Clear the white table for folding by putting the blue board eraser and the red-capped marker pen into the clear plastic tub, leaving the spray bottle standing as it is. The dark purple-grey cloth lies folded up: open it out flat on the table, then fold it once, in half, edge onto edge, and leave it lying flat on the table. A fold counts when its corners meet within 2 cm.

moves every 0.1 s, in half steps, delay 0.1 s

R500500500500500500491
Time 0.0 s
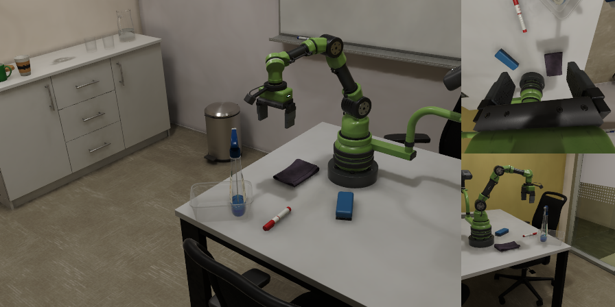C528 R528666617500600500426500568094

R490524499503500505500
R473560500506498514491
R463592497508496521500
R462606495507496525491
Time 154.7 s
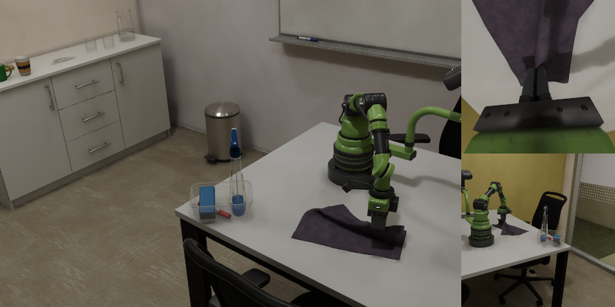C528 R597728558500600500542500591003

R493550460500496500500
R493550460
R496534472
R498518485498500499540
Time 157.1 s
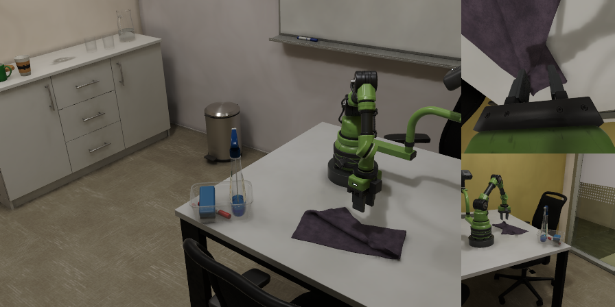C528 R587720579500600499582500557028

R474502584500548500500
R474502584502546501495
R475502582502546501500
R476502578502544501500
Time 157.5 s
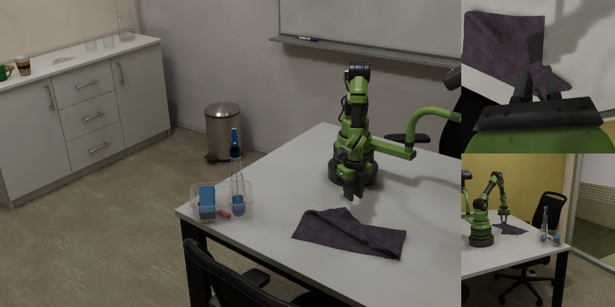C528 R583720591500600499594500535023

R485502556502532501500
hold
R498500508
hold
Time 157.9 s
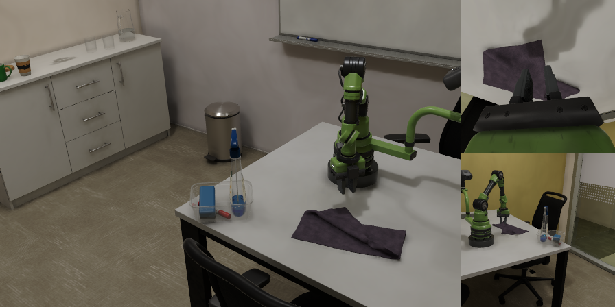C528 R581720598500600500598500522023

hold
R498542499
R496582499500500500503
R496602501
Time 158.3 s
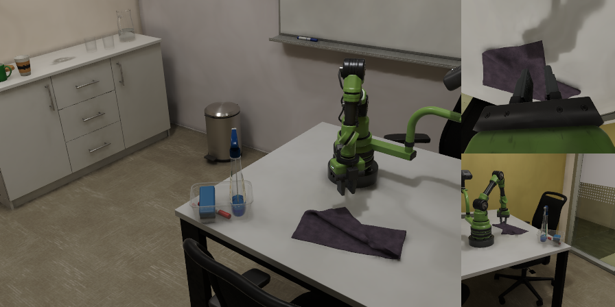C528 R581726598500600500598500522026

R496592501
R498570501
R500552500
R500530500
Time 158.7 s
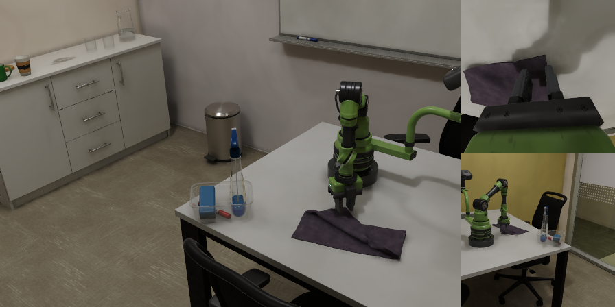C528 R581740598500600500598500522026

hold
hold
hold
hold
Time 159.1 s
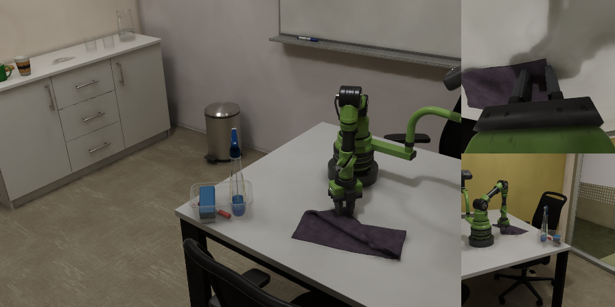C528 R581741598500600500598500522026

hold
R500506500500502500494
hold
R500506500500500500494
hold
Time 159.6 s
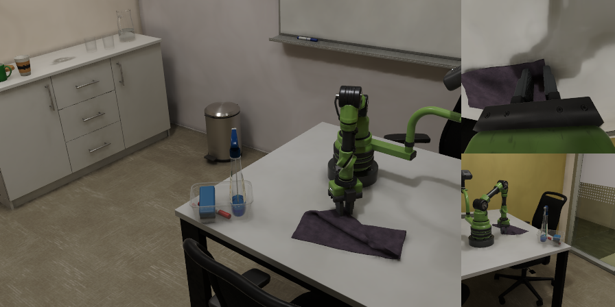C528 R581741598500600500598500521017

R500506500500500500494
hold
R500506500500500500497
hold
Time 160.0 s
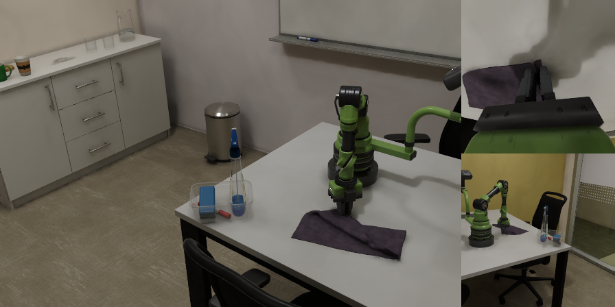C528 R580741598500600500598500521007

R502506501500500500497
hold
hold
hold
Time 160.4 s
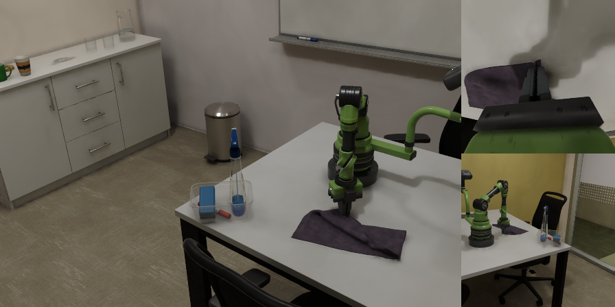C528 R581741598500600500598501521003

R499494502501500498497
R496482499501496498500
R479460485500484500500
R460440473500472500504
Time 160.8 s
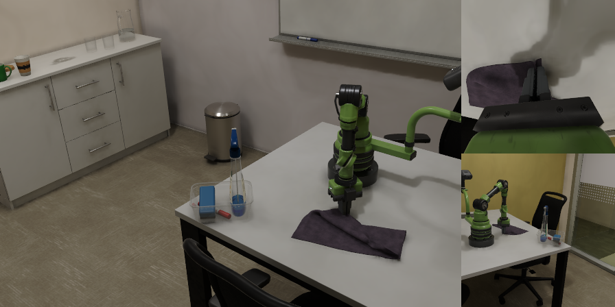C528 R580738598500600500597500524003

R445430462500460500500
R439428459500456500500
R441434459500454500500
R441442461500454500500
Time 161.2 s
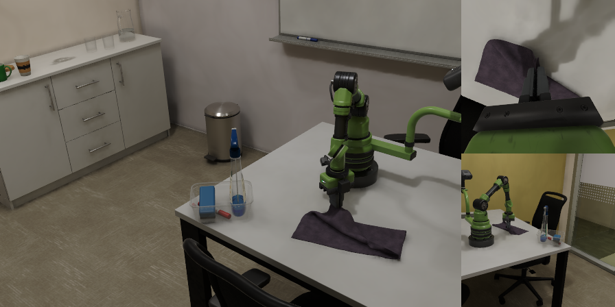C528 R570726591500600500588500547003

R438460458500454500500
R434480455500454500500
R438506458499454502500
R443526462499454502500
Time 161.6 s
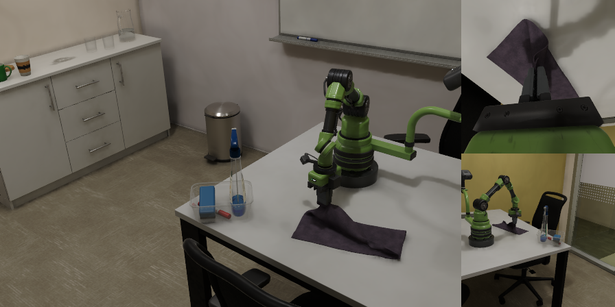C528 R559722583501600500572499569003

R448542465499454502500
R453548469500456500500
R469536478500468500500
R485520489
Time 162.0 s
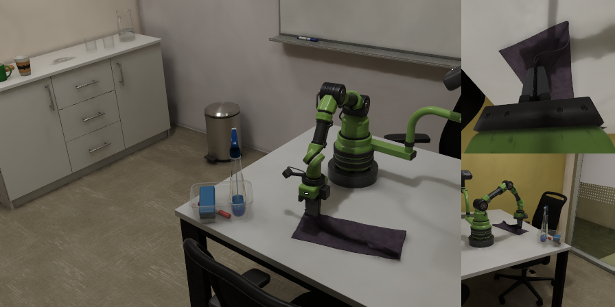C528 R551729578500600501553499585003

hold
hold
hold
R488514490498494499500
R474528482498488499500
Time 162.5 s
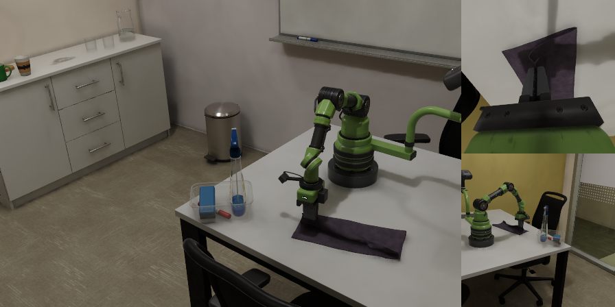C528 R551730578500600500551500586003

R463540476500482500500
R463540476499482502500
R474528484499486502500
R488514492499494502540
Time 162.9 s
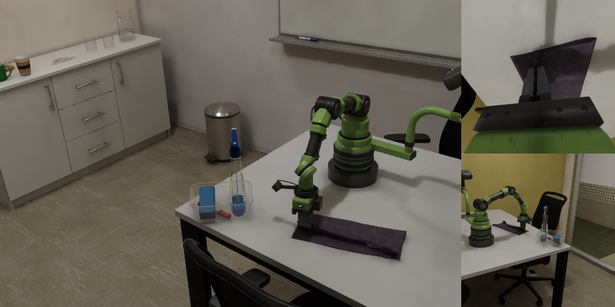C528 R545736574500600500543500591003

R497504497500498500540
R500502500500500500540
R500500500500500500533
R500500500
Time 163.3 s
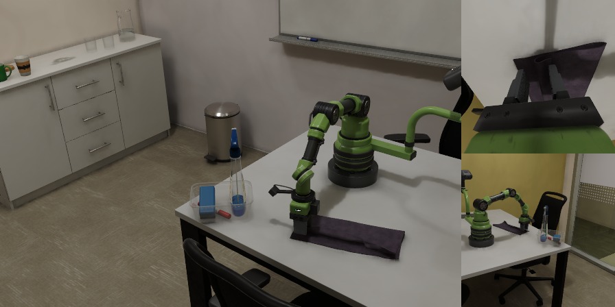C528 R544737573500600500541500591056

hold
hold
hold
hold
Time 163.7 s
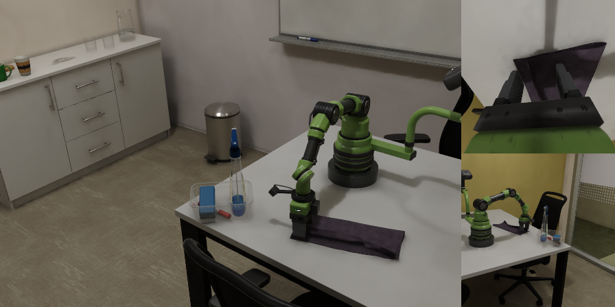C528 R544737573500600500541500591060

hold
R500454500
R501410504
R501382523
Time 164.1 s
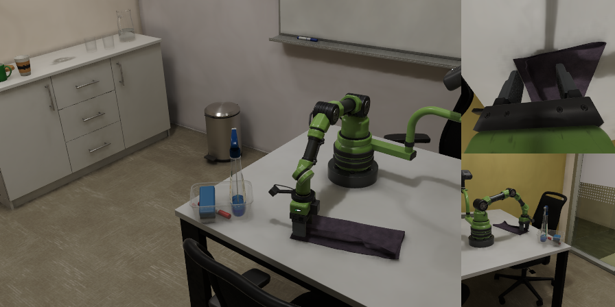C528 R544733573500600500541500591060

R503390553
R505418587
R507444613
R509464628
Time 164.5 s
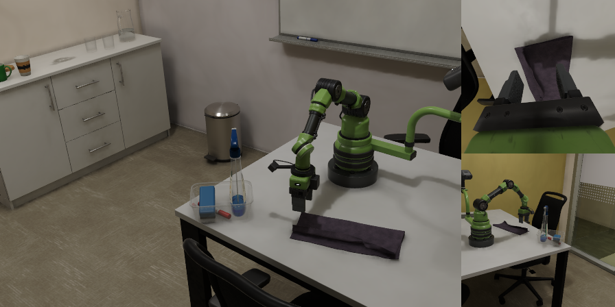C528 R545715585500600500541500591060

R510472633
R509474635
R509476628
R508484592
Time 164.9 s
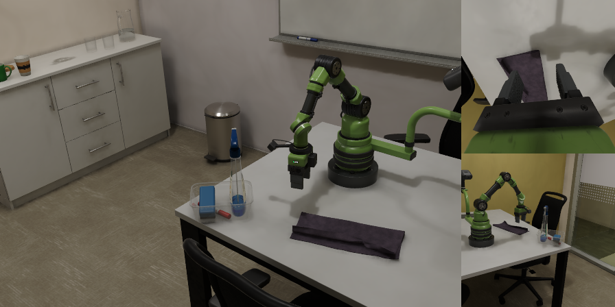C528 R546710605500600499541501591060

hold
hold
hold
hold
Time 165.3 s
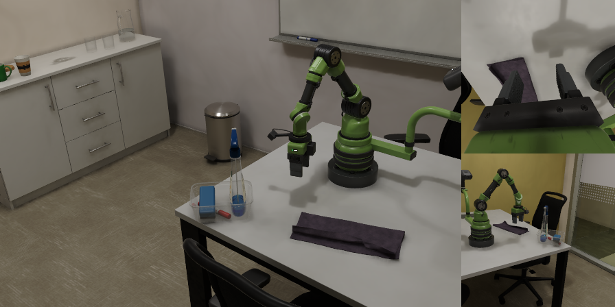C528 R547709614500600500541500591060

R525510466500500500494
R552518432498500501500
R572526407498498501494
R578526400496498501500
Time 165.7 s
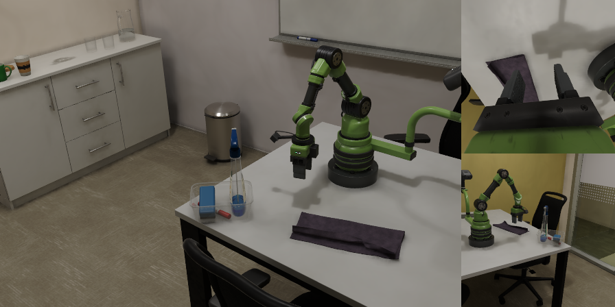C528 R552711607499600500541501591048

R579528399496498501494
R579528399
R579528399496500501494
R579528399
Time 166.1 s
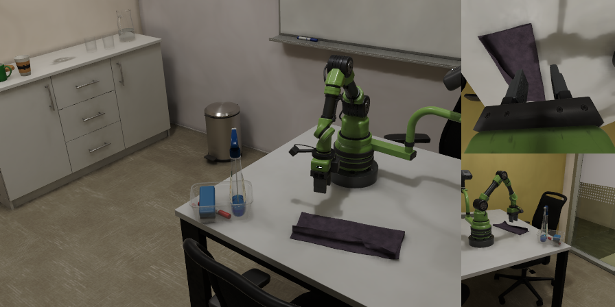C528 R565716590498600498540502592036

R579530399496500501494
R578534402496498501500
R574552414496498501494
R567572431
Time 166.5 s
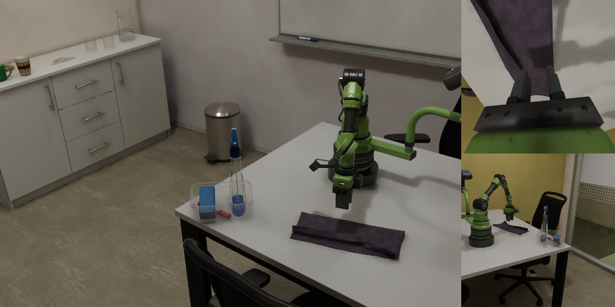C528 R578721573497600497540504592024

R551586455496500499494
R535586475
R518572489498500499494
R508554494
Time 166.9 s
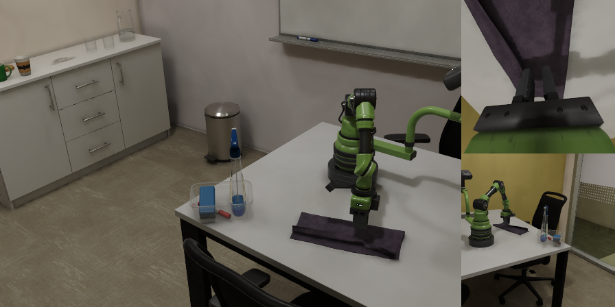C528 R587735566497600496540505592012

R502532499
hold
R500504500
hold
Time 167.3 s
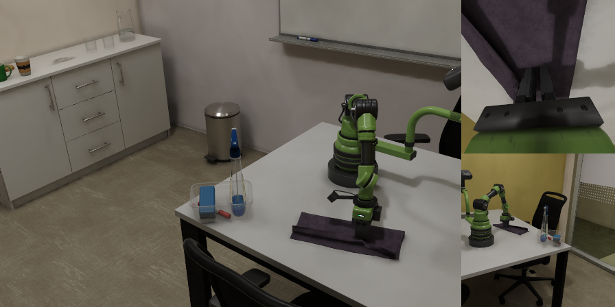C528 R588740565497600495540505592012

hold
R497502495500500500510
R497502491500500500520
R495502488
R493502488500500500510
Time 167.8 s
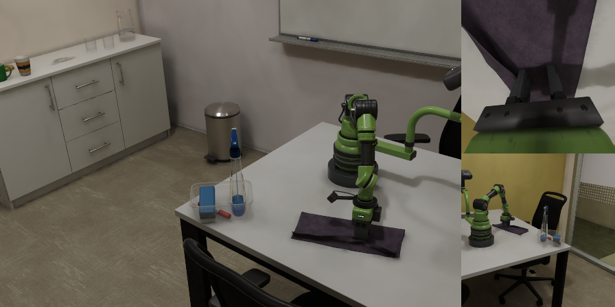C528 R587740564498600496540505592032

R494502486
R493502488498500499510
R494502486
R493502488500500500511
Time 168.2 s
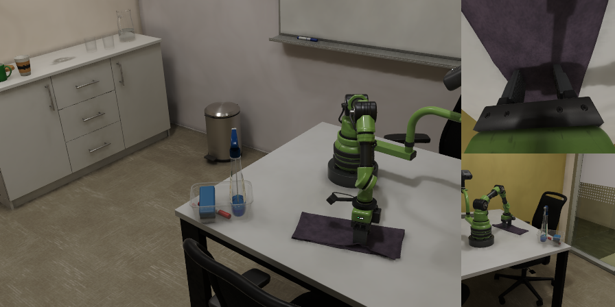C528 R586740562498600495540505592051

R491502487500500500500
R493502488500500500510
R492502485
R494502486
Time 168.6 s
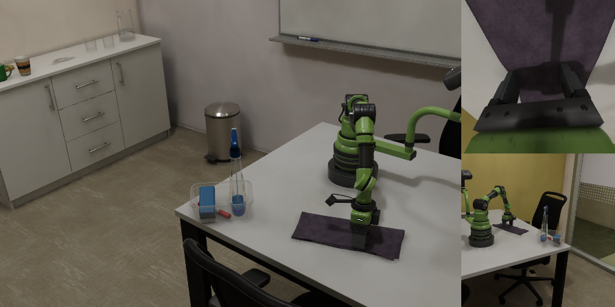C528 R585740560498600496539505592072

hold
hold
hold
R498476499
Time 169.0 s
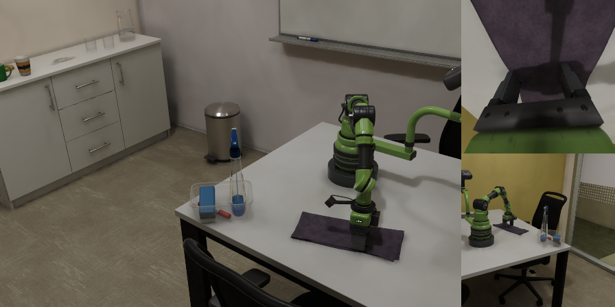C528 R585740558498600496540505592072

R498452499
R498430508
R496426522500500500500
R491428550502500499500
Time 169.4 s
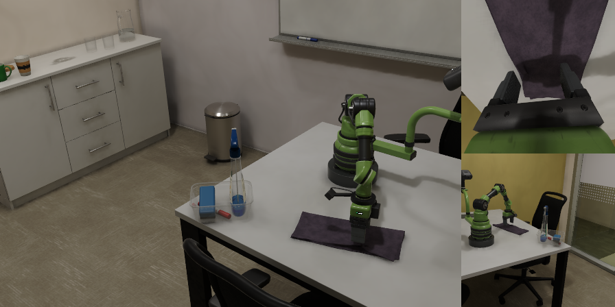C528 R584730560498600495540505592072

R488432574504500499500
R484438593505500497500
R484440602507500498500
R483442605
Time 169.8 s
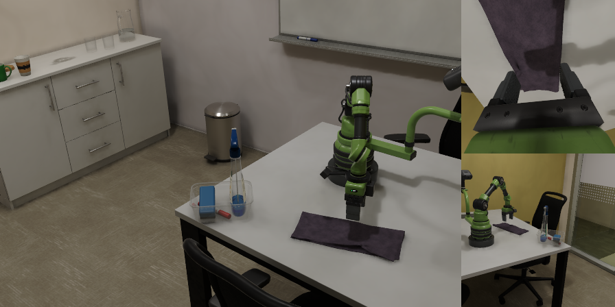C528 R582719574499600497540503592072

R484446600507500498500
R489462572
hold
hold
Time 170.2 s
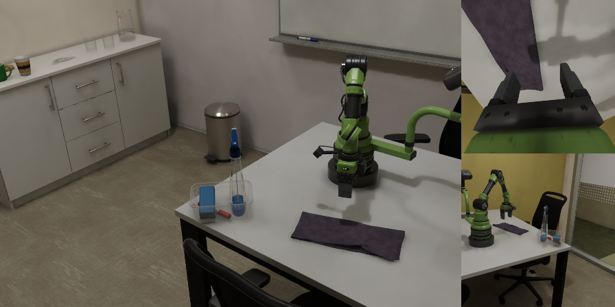C528 R580712587500600499540501592072

hold
hold
R502506488500484500500
R504510474500468500497
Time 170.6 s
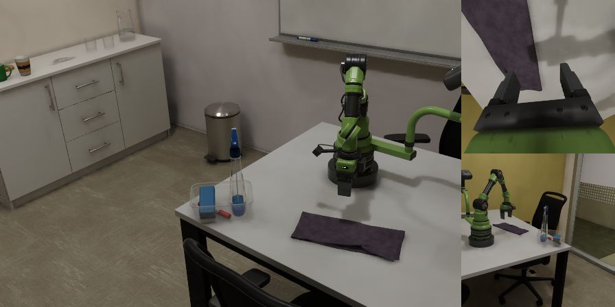C528 R580712587500600500538500593072

R505514464500456500500
R505516462500454500500
R503516461500454500500
R503516461500454500497
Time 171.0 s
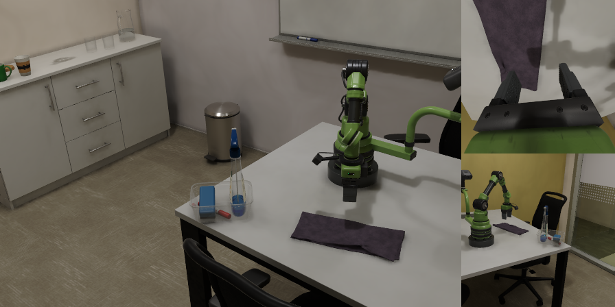C528 R580714580500600500512500599069

R505514462500452500500
R505514464498452499500
R505514464498452499500
R505516462500454500497
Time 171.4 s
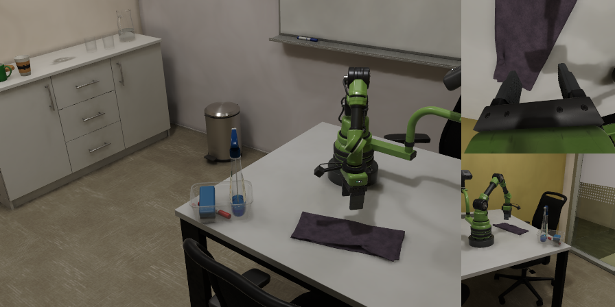C528 R581717574500600500483500599066

R505516462500454500500
R503516461500454500500
R503516461498452499500
R503516461498452499497
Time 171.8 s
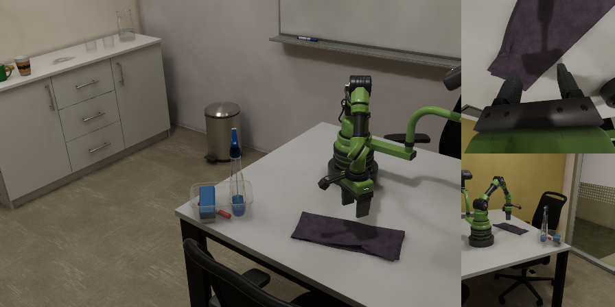C528 R582720566500600500453500588060

R505516462500452500500
R505516462500454500500
R505514462500454500500
R505514464498454499497
